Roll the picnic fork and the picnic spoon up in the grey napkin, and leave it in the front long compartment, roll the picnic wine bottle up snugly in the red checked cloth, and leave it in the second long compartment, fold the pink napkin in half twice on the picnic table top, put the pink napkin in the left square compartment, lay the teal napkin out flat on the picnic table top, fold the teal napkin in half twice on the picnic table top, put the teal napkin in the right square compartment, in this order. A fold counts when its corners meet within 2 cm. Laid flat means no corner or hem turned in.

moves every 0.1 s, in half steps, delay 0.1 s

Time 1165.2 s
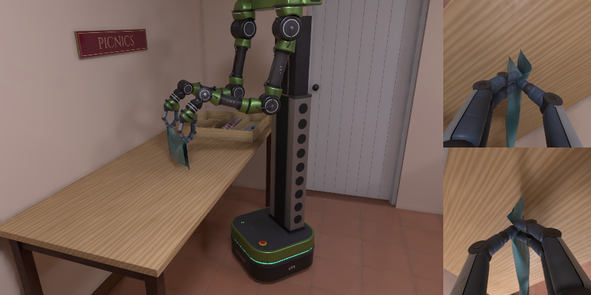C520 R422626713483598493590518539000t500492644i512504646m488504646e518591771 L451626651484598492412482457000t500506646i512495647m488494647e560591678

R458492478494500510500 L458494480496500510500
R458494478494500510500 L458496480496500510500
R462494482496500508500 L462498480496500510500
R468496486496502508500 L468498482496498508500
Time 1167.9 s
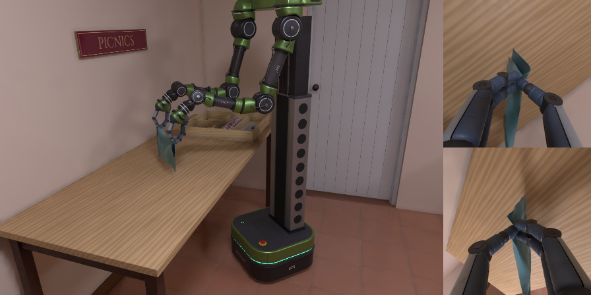C520 R409625707475596489589527537000t500492644i512504646m488504646e511589766 L439625645475596489414473456000t500506646i512495647m488495647e552589676

R470502484498500504500 L466500486
R466508482498500504500 L462502482498500504500
R464510482496498506500 L462506482498500506500
R470522486496498506500 L468514484496500508500
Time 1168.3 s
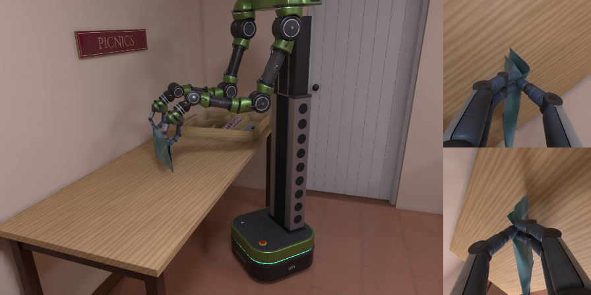C520 R403626704473596488588529537000t500492644i512504646m488504646e507588764 L433626642474596488415471457000t500506646i512495647m488495647e547587674

R478530490494498508500 L476524488496500508500
R494540498494500510500 L492536494494500508500
R510544506496500510500 L506542502496500510500
R530542514496500508500 L526544514496500510500
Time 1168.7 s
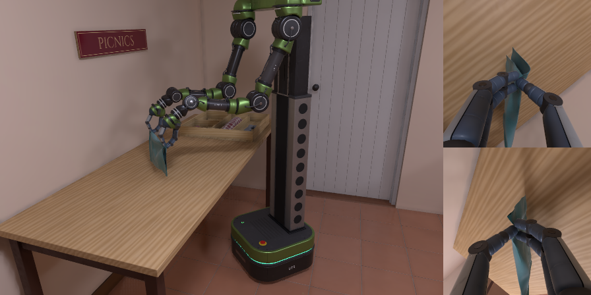C520 R401632703469594485586534537000t500492644i512504646m488504646e507588764 L430631640470594486416467457000t500506646i512495647m488494647e546587674

R544536519496500508500 L542540520496500508500
R552534523 L550536523496500506500
R552534523496500506500 L552534523498500506500
R552532523498500506500 L552534523498500506500
